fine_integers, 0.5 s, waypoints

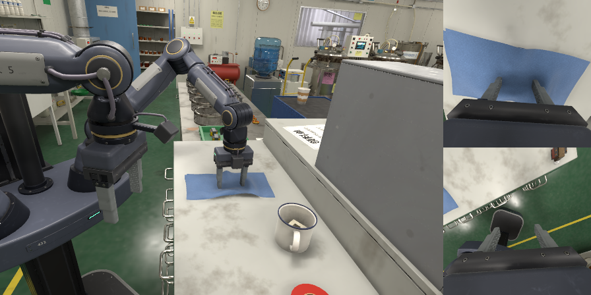R 460 -10 173, 0 0 -100, 42 -91 0, 75. L 456 363 14, 0 0 -100, 65 76 0, 65. Camera 790 -213 456, -50 75 -43, 82 57 6
46013,-1033,17266,30663,6835,-19,7460,45560,36269,1410,10797,29473,13,6495

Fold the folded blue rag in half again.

45998,-1029,17269,30663,6834,-19,7460,45969,35880,3774,10793,29494,-34,5695
